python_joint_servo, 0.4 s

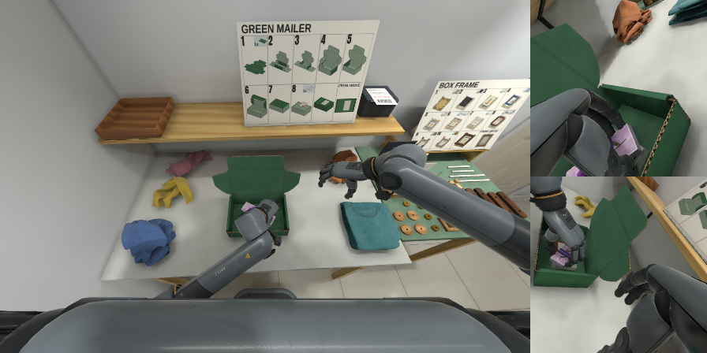R joints -1 75 -15 131 75 -52 -13, 455 -239 205, 0 0 -100, 60 80 0, 75, tips 17 1 124, 28 92 125, 6 92 125, -17 92 121. L joints -2 18 -55 109 -15 -61 32, 414 -15 52, 8 5 -100, -88 47 -4, 36, tips 16 -22 123, 26 -74 125, 6 -75 124, -15 -71 120. Torso joints 768. Base. Head 0 53. Camera 123 0 714, 60 0 -80, 0 -100 0
right.servo_j([-0.012, 1.307, -0.267, 2.288, 1.318, -0.905, -0.219])
right.gripper.move(0.075)
right.move_thumb(0.017, 0.001, 0.124)
right.move_index(0.028, 0.092, 0.125)
right.move_middle(0.006, 0.092, 0.125)
right.move_ring(-0.017, 0.092, 0.121)
left.servo_j([-0.035, 0.315, -0.958, 1.906, -0.266, -1.061, 0.563])
left.gripper.move(0.036)
left.move_thumb(0.016, -0.022, 0.123)
left.move_index(0.026, -0.074, 0.125)
left.move_middle(0.006, -0.075, 0.124)
left.move_ring(-0.015, -0.071, 0.120)
torso.move(0.768)
base.move(0.000, 0.000, 0.000)
head.move(0.000, 0.926)

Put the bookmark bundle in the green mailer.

right.servo_j([-0.010, 1.306, -0.268, 2.286, 1.319, -0.906, -0.219])
right.move_index(0.027, 0.092, 0.125)
right.move_ring(-0.016, 0.092, 0.121)
left.servo_j([-0.034, 0.316, -0.953, 1.902, -0.248, -1.058, 0.561])
left.gripper.move(0.045)
left.move_thumb(0.016, -0.016, 0.123)
left.move_index(0.026, -0.079, 0.125)
left.move_middle(0.006, -0.080, 0.124)
left.move_ring(-0.015, -0.077, 0.120)
